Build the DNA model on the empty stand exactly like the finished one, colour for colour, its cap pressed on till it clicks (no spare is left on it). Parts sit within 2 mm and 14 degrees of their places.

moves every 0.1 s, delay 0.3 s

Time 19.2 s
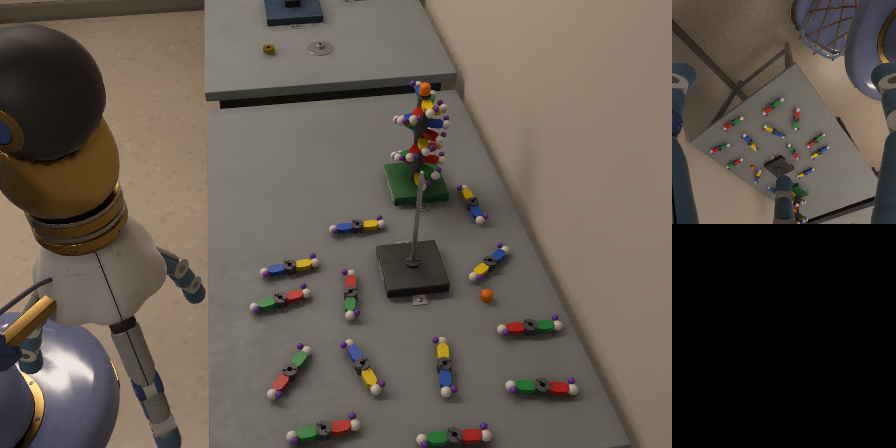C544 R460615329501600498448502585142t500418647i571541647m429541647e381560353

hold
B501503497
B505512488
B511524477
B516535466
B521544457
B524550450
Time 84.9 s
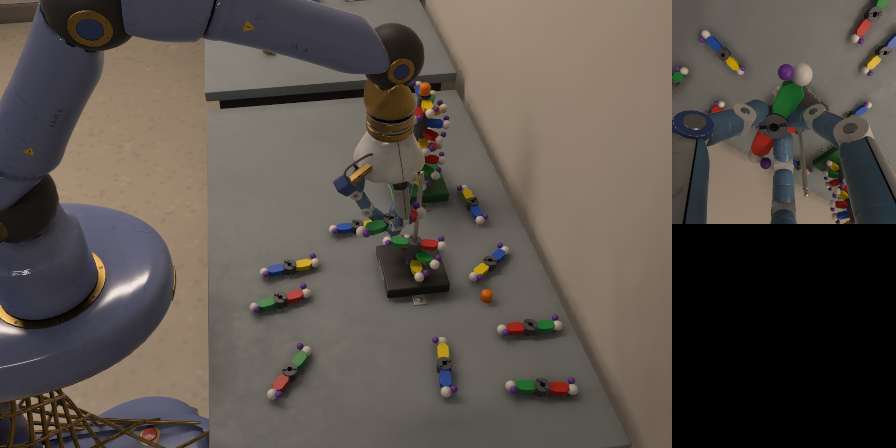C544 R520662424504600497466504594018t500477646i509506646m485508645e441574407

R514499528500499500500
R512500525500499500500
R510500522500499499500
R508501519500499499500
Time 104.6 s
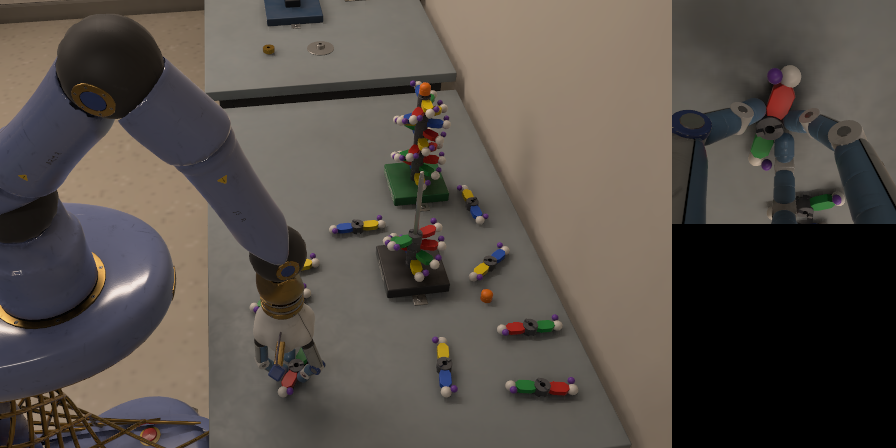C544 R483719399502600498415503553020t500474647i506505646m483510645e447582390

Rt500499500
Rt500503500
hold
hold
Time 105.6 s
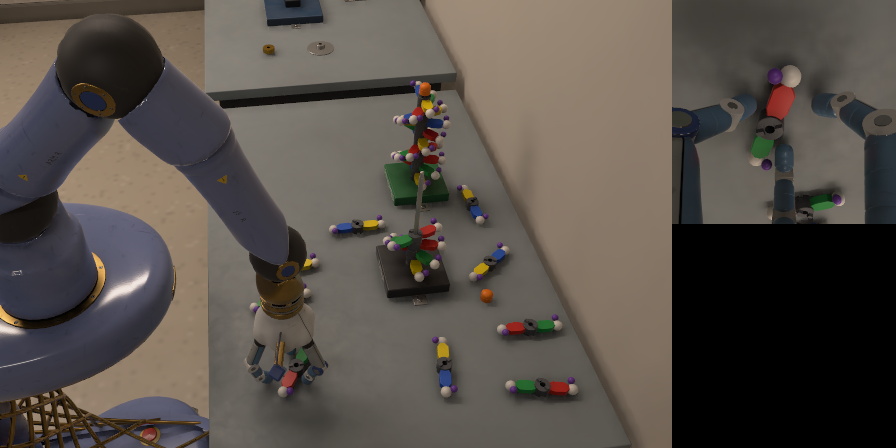C544 R483719399502600498415503553052t500466646i529517647m471517646e447582390

R503501502500493500500
R502501501500494500500
R501501501500495500500
R500501501500496500500
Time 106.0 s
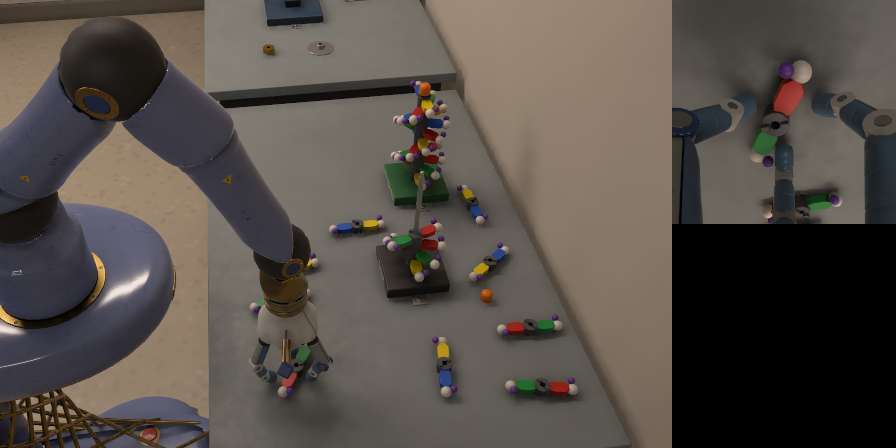C544 R484720400502600498411503546052t500466646i529517647m471517646e448583390

hold
hold
hold
Rt500505500i495497499m504498500
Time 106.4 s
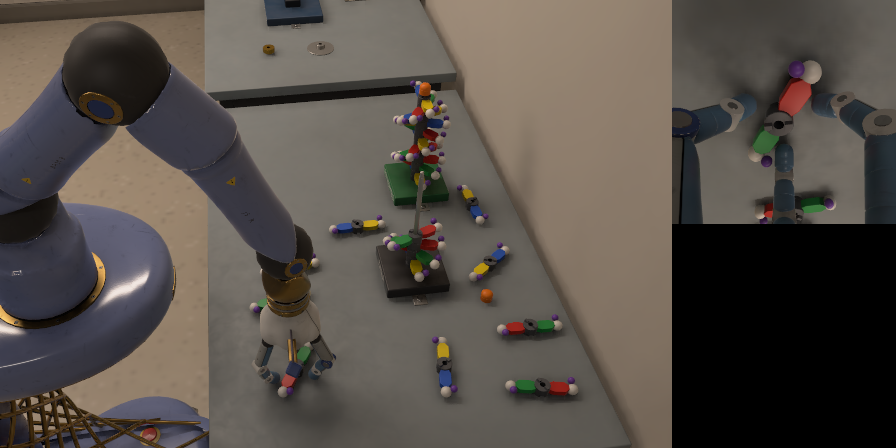C544 R485720401502600498408502539052t500466646i529517647m471517646e448584389

hold
Rt500505500i495497500m504498500
Rt500505500i496498500m504497500
Rt500505500i496498500m504497500
Rt500505500i496497500m504497500
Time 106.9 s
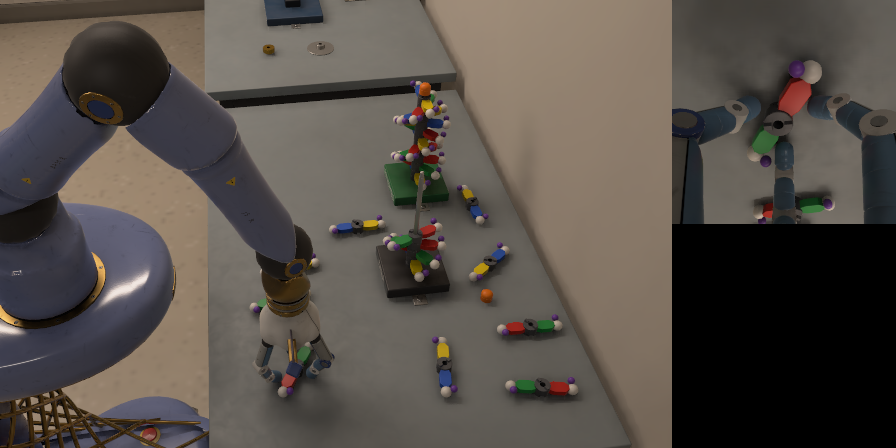C544 R485720401502600498408502538044t500470646i525515646m474516646e448584389

Rt500505500i496497500m504498500
Rt500505500i496497500m504498500
Rt500499500i498499500m504498500
Rt500499500i500500499m504497500
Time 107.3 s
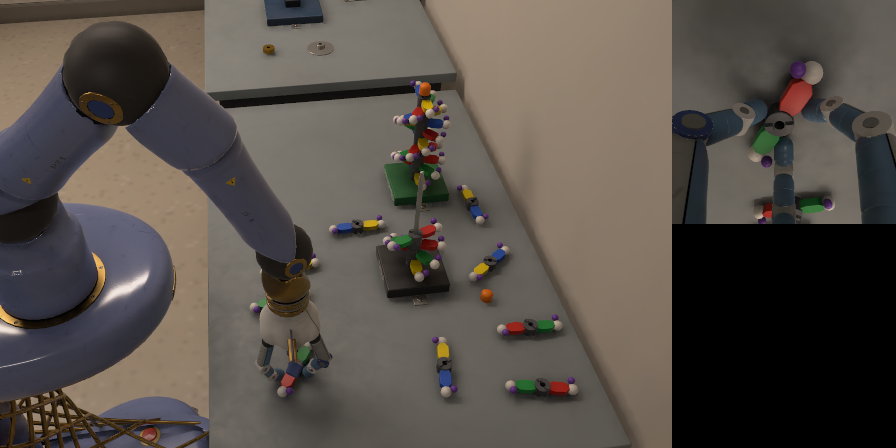C544 R485720401502600498408502538033t500476646i521512647m478512646e448584389

Ri501500500m505497500
Rt500502499i499499499m501499499
Rt500507497i493496497m505497497
Rt500510496i488493495m509494495
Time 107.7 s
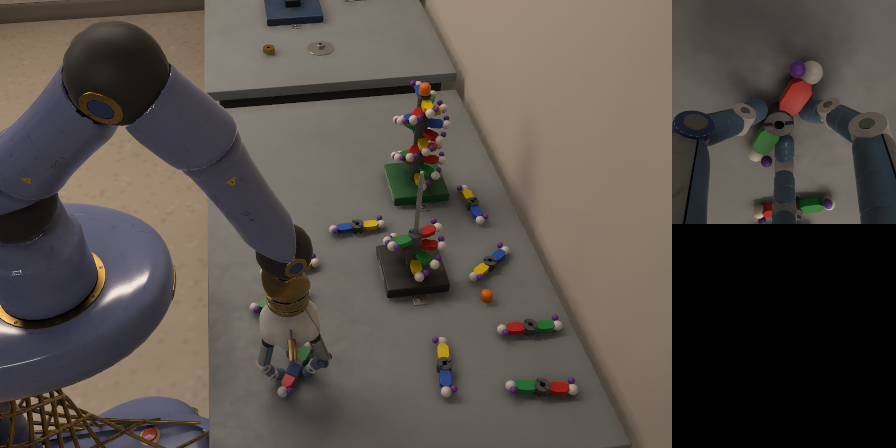C544 R485720401502600498408502538029t500476647i520512647m482511647e448584389

Rt500508497i491494496
Ri495495498m506495497
Rt500507497i498494498m501497499
Ri498494499
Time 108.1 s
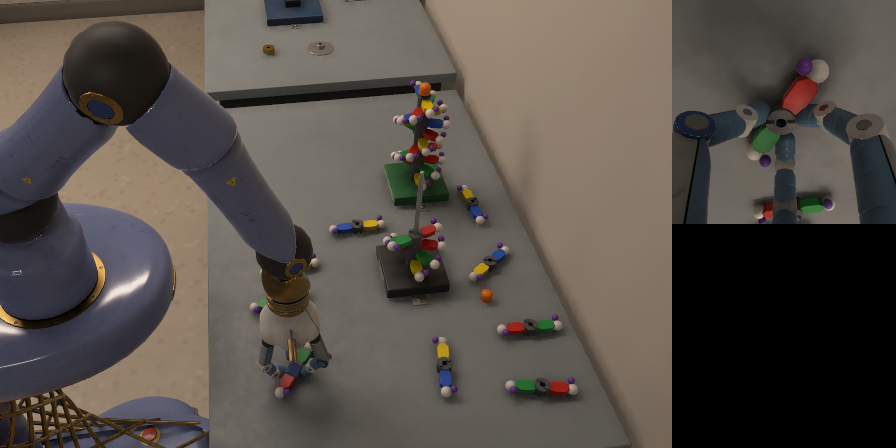C544 R485720401502600498408502538020t500479646i514510644m487509645e448584389

Rt500508497
hold
Ri498493498m500497500
R500499500
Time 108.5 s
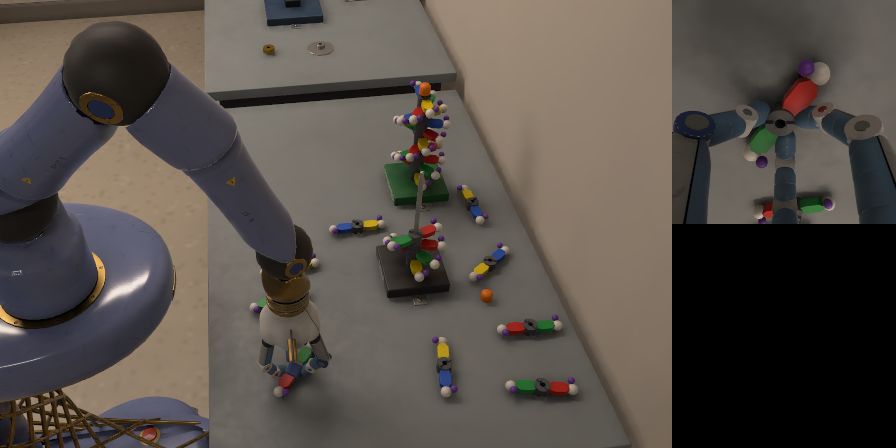C544 R485720401502600498408502538018t500479646i513510645m489508644e448584389

R501497500
R500495500
R500492500t500509497i499493498m499496500
R500491500
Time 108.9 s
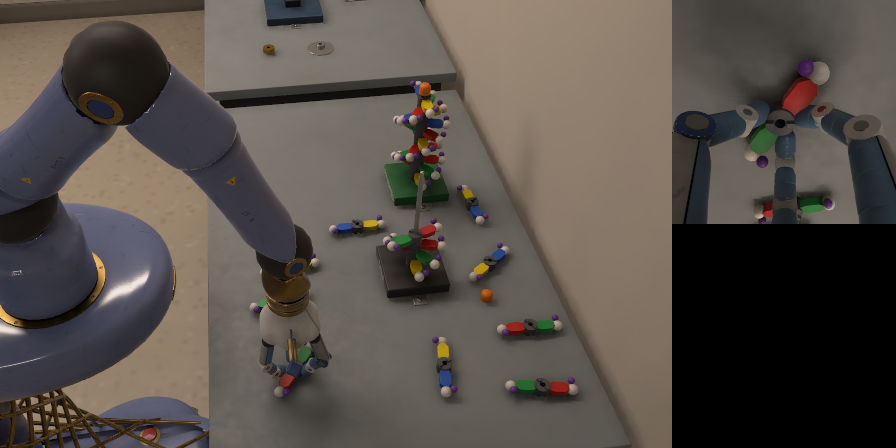C544 R485720401502600498408502538018t500479646i514510645m489508644e448584389

R500491500
R500492501
R501493500
R501495500
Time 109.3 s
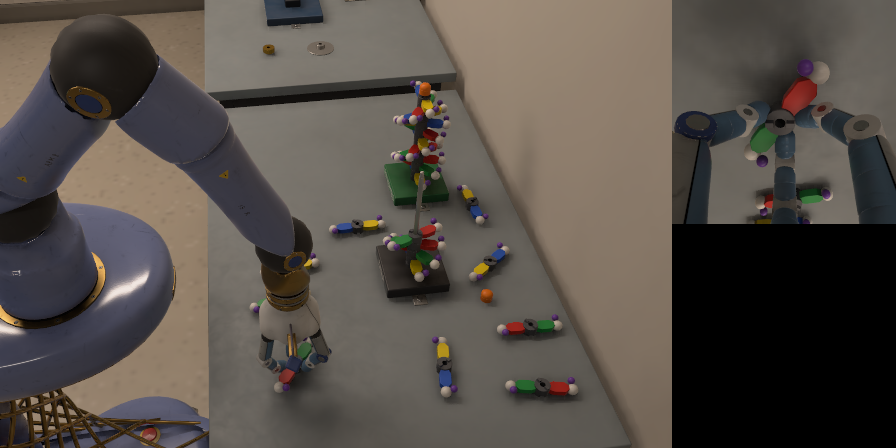C544 R485717401502600498408503538018t500479646i514510645m489508645e446582389

Rt500510496i499492498m498496500
hold
hold
R500495500
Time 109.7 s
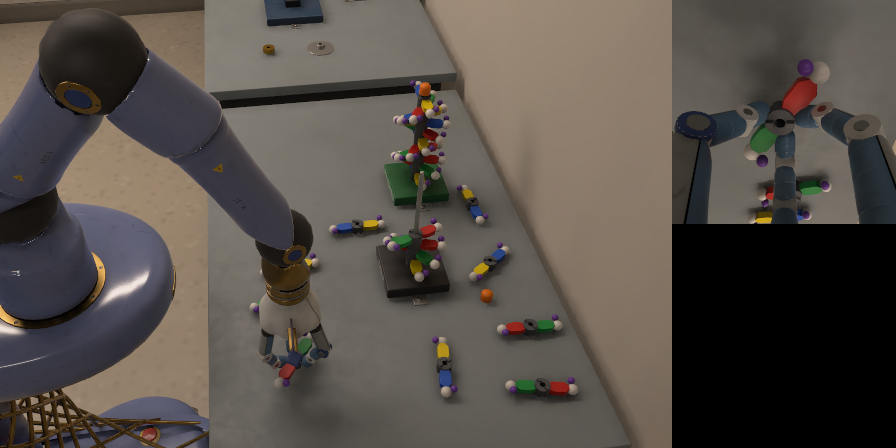C544 R485714401502600498408503538018t500479646i514510645m489508645e444580389

R501490501
R502484502
R503480504
R505475506
R508470509500499500500
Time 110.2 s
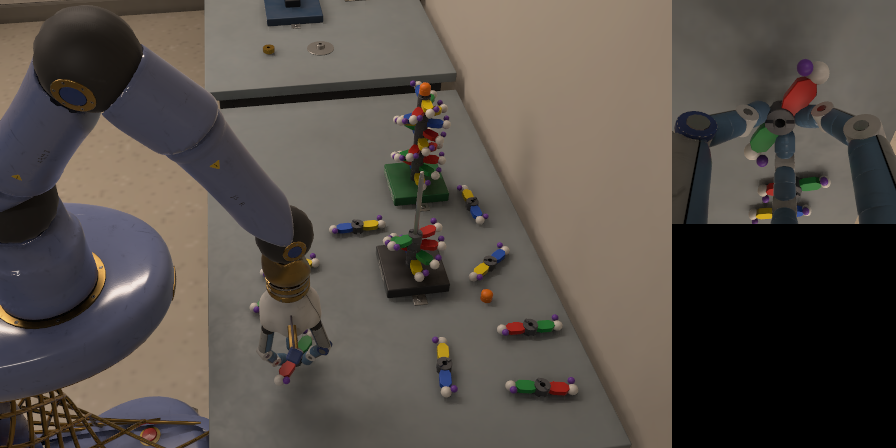C544 R485712401502600498408503538018t500479646i514509645m489508645e442579389

R511467513t500511495m499495499
R513467515t500512494i497491497m500494498
R515468517500499500500t500513494i496490496m501493497
R518468519499499499500t500511495
